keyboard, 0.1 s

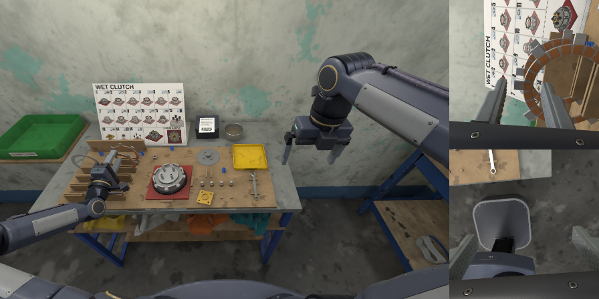R 212 386 340, 0 100 0, 100 0 1, 110. L -429 590 529, -1 0 100, 0 100 0, 39. Base. Camera 723, 0 72 70, 100 0 0

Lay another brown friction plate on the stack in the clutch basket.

L> w2
